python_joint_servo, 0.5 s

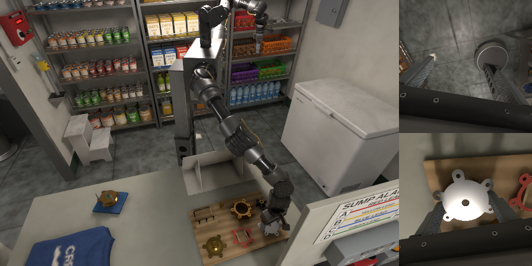R joints 67 56 -111 47 -50 16 -39, 456 -658 46, 0 -1 -100, -79 -61 1, 80. L joints -6 131 3 115 -66 35 126, 370 518 481, 0 0 -100, 0 -100 0, 110. Torso joints 939. Base. Camera 253 -1207 1023, -16 76 -63, 98 18 -4
right.servo_j([1.168, 0.984, -1.945, 0.813, -0.880, 0.280, -0.676])
right.gripper.move(0.080)
left.servo_j([-0.097, 2.293, 0.053, 2.006, -1.157, 0.610, 2.194])
left.gripper.move(0.110)
torso.move(0.939)
base.move(0.000, 0.000, 0.000)

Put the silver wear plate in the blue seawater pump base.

right.servo_j([1.346, 1.116, -1.969, 1.017, -1.001, 0.215, -0.863])
right.gripper.move(0.070)
left.servo_j([-0.098, 2.294, 0.053, 2.006, -1.157, 0.610, 2.195])
